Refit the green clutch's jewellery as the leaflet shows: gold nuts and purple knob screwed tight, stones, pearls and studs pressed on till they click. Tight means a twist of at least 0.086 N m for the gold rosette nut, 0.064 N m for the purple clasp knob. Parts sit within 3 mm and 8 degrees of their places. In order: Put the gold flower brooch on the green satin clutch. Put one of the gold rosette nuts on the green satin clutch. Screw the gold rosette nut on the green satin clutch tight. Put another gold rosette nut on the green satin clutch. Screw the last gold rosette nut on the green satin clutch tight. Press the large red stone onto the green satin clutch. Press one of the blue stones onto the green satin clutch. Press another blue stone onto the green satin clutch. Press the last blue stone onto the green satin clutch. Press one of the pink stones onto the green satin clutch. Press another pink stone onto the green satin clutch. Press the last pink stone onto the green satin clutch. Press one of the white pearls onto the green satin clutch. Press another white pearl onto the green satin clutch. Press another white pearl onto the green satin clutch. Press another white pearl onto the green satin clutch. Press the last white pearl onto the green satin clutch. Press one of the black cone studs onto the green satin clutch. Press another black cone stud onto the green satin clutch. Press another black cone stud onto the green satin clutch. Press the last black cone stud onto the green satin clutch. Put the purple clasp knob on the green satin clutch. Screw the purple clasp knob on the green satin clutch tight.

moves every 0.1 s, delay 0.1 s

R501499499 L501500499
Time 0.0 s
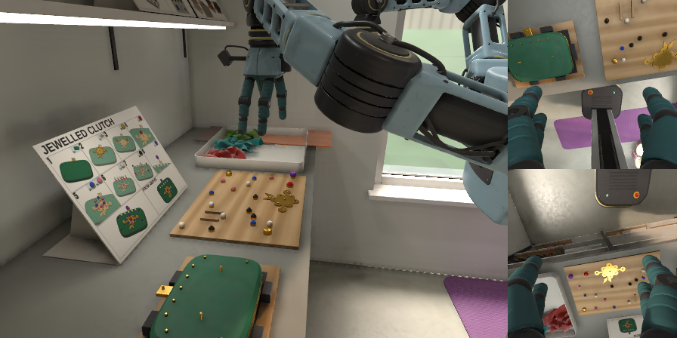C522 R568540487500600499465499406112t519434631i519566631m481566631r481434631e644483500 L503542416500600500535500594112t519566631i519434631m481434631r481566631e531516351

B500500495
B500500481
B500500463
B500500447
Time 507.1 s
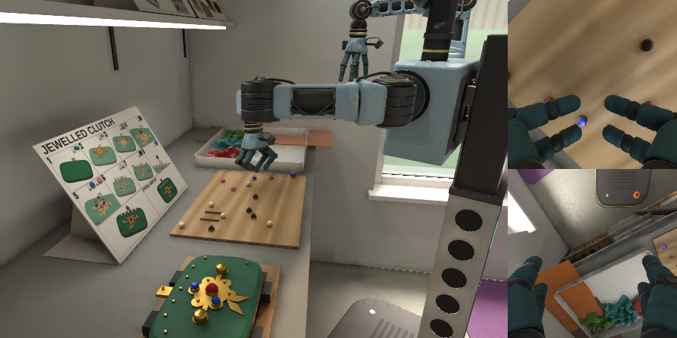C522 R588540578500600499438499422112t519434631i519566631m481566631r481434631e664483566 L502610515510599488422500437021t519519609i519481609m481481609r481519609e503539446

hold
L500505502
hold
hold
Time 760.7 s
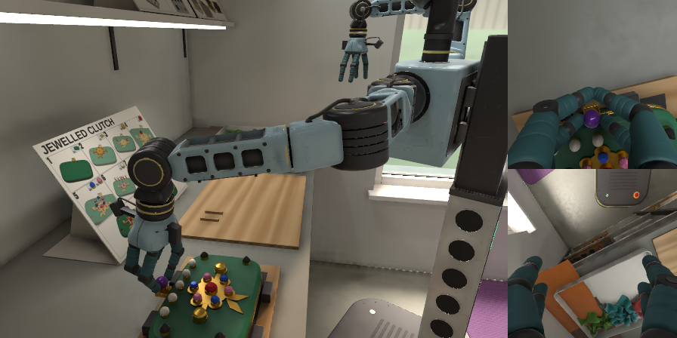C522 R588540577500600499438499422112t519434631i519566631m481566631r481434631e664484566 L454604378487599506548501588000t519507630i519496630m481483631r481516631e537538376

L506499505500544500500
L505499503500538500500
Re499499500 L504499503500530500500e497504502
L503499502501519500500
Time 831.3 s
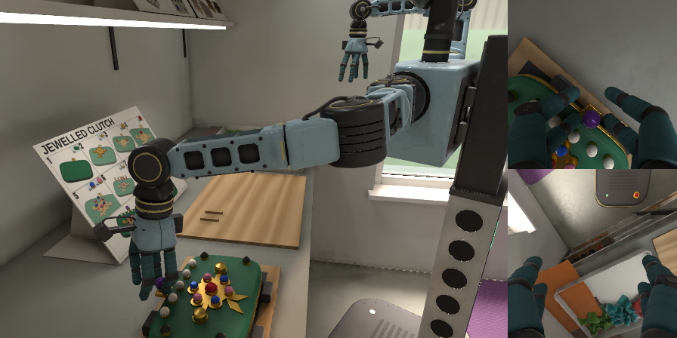C522 R588540577500600499438499422112t519434631i519566631m481566631r481434631e664483565 L454605374488599492448500585027t519522631i519478631m481478631r481522631e536538377

L501499499t500495500i500505500m500504500r500495500
Lt500495500i500505500m500504500r500495500
Lt500495500i500505500m500499500r500495500
Lt500495500i500505500r500501500
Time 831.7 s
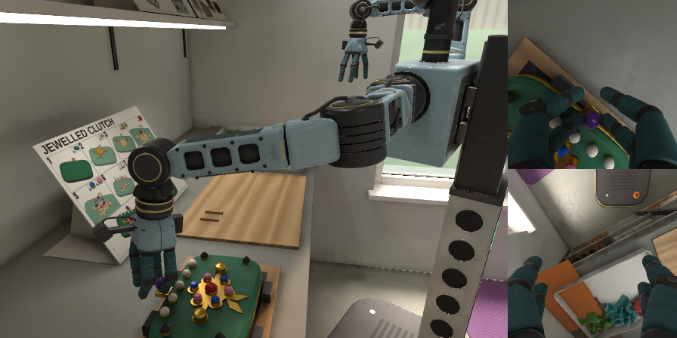C522 R588540577500600499438499422112t519434631i519566631m481566631r481434631e664483565 L454605374488599492448500585016t519516631i519484631m481482631r481518631e536538377

Lt500495500i500505500m500499500r500501500
Lt500495500i500505500
Lt500495500i500505500
Lt500495500i500505500
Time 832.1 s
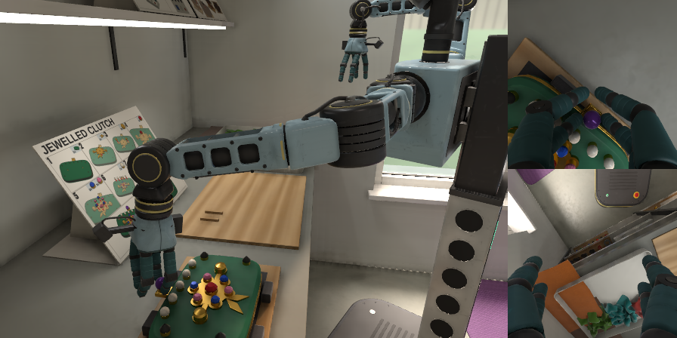C522 R588540577500600499438499422112t519434631i519566631m481566631r481434631e664483565 L454605374488599492448500585003t519509631i519489631m481480631r481518631e536538377

Li500505500
Lt500495498i500507497m500508498r500491497
Lt500486493i500520489m500522492r500477491
Lt500479487i500531479m500533483r500466482
Lt500477485i500534475m500536479r500463478
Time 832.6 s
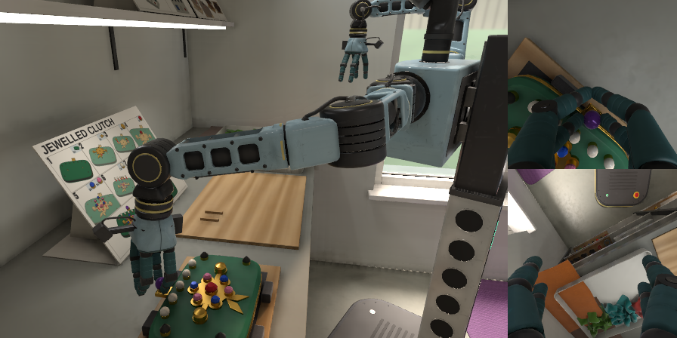C522 R588540577500600499438499422112t519434631i519566631m481566631r481434631e664483565 L454605374488599492448500585000t519505631i519494631m481483631r481516631e536538377

hold
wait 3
L501499501500505500500
L501499502500511500500
L500499503500521500500
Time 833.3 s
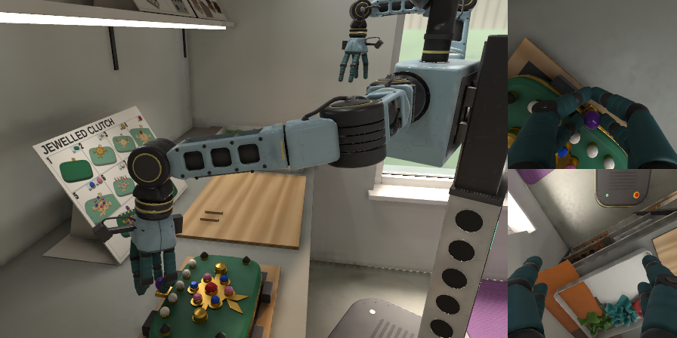C522 R588540577500600499438499422112t519434631i519566631m481566631r481434631e664483565 L454605374488599492448500586000t519504630i519494631m481484631r481515631e536538377

L500499504500528500500
L500499505500533500500
L500499505500535500500
L501499505500531501500
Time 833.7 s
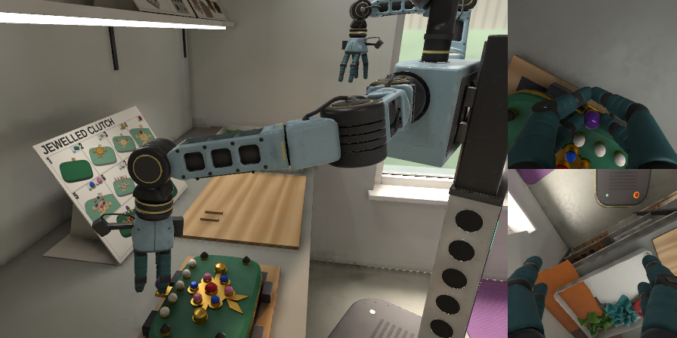C522 R588540577500600499438499422112t519434631i519566631m481566631r481434631e664483565 L453605375487599496473501596000t519504630i519494631m481484631r481515631e536537377

L501499504500525501500
L501499502500516500500
Re500499500 L501499501500508500500e500504500
hold
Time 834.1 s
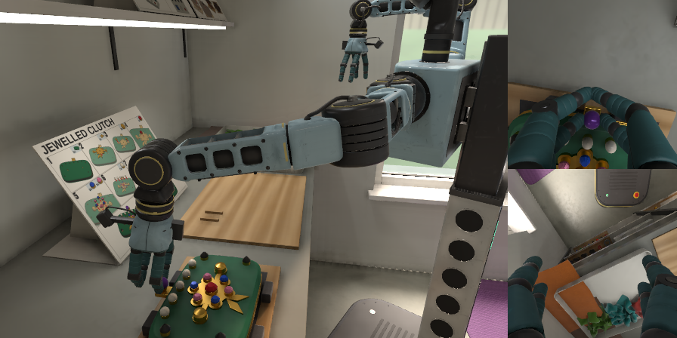C522 R588540577500600499438499422112t519434631i519566631m481566631r481434631e664483565 L453605376485599500503501600000t519504630i519494631m481484631r481515631e537537377

hold
hold
hold
hold
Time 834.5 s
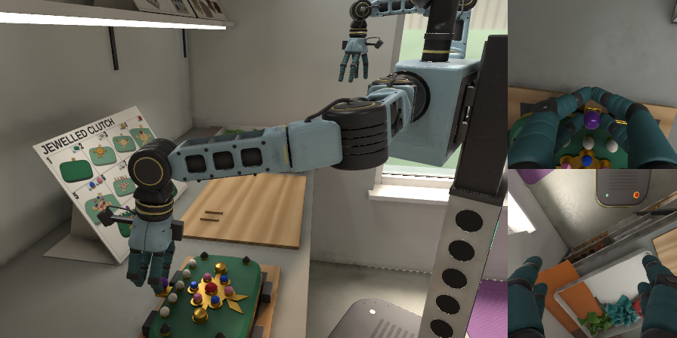C522 R588540577500600499438499422112t519434631i519566631m481566631r481434631e664483565 L453605376486599500506501600000t519504630i519494631m481484631r481515631e537538376

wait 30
L501499501500506500500
L502499502500513500500
L502499503500522500500
L502499504500529500500
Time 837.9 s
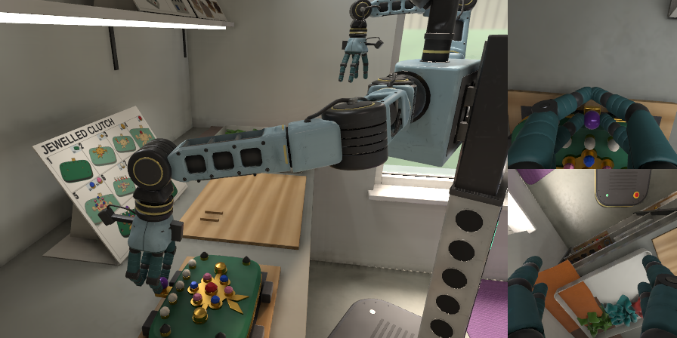C522 R588540577500600499438499422112t519434631i519566631m481566631r481434631e664483565 L453605377486599501514501599000t519504630i519494631m481484631r481515631e537538377

L502499504500529500500
L502499503500524500500
L502499502500515500500
hold
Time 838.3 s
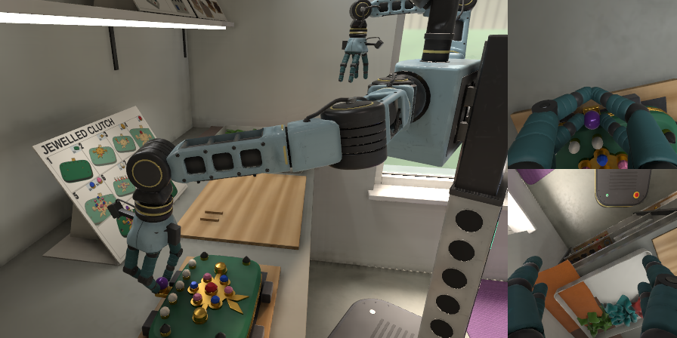C522 R588540577500600499438499422112t519434631i519566631m481566631r481434631e664483565 L454605378487599505542501591000t519504630i519494631m481484631r481515631e536538377

hold
hold
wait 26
L502499501500506501500
L503499502500513501500
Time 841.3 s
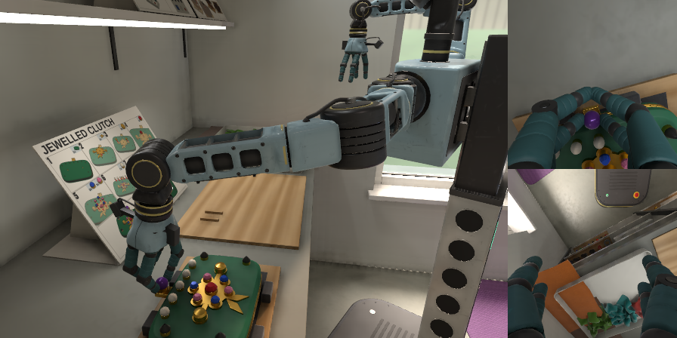C522 R588540577500600499438499422112t519434631i519566631m481566631r481434631e664483565 L454605378487599506546501589000t519504630i519494631m481484631r481515631e536538377

L504499502500523500500
L504499503500529500500
L504499503500529500500
L504499502500524500500
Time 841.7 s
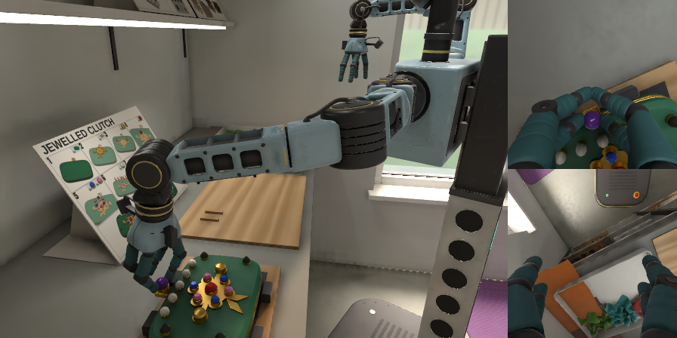C522 R588540577500600499438499422112t519434631i519566631m481566631r481434631e664483565 L454605379488599508562501578000t519504630i519494631m481484631r481515631e536538377

L503499501500515500500
L503499500500508500500
L502499500
hold
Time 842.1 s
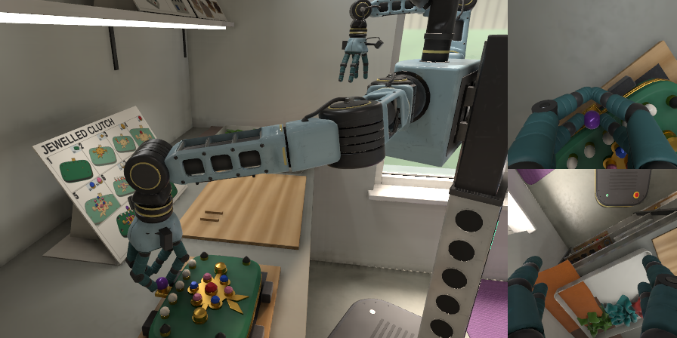C522 R588540577500600499438499422112t519434631i519566631m481566631r481434631e664483565 L455605379490599511578501563000t519504630i519494631m481484631r481515631e536538377

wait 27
Lt500482488i500530479m500532482r500467481
Lt500496495i500513491m500518492r500482491
Lt500513500i500491499m500500499r500500499
Lt500518501i500482501m500493500r500508500
Lm500493500r500508500
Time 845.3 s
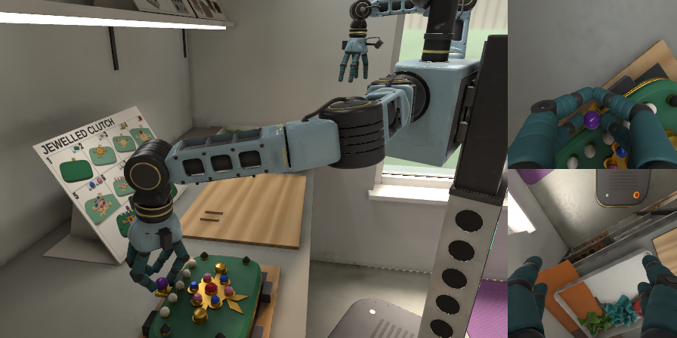C522 R588540577500600499438499422112t519434631i519566631m481566631r481434631e664483565 L455605379491599511578501563000t519507629i519494629m481483631r481516631e536538377

Lm500493500r500508500
Lm500497500r500503500
Li500498500m500500501
hold
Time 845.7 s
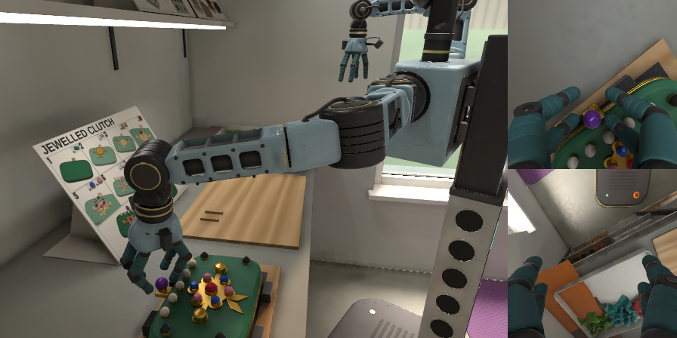C522 R588540577500600499438499422112t519434631i519566631m481566631r481434631e664483565 L455605379491599511578501562029t519523631i519477631m481476631r481523631e536538377

Lm500501500r500501501
L501496500
L501491500
L501486500
L501482500
